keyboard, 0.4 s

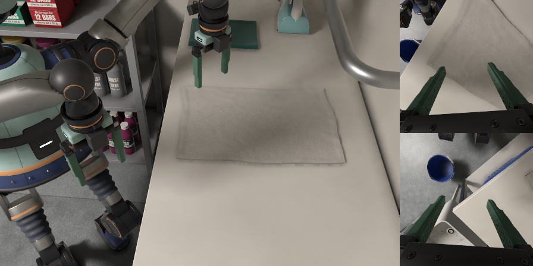R -199 604 451, 0 100 0, 76 0 65, 80. L 31 615 757, 0 100 0, 76 0 65, 80. Camera 1692, 0 74 67, 100 0 0

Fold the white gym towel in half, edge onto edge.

R> d11 f10 w14 i2 e6 x10 L> a5 f9 w10 e4 x10
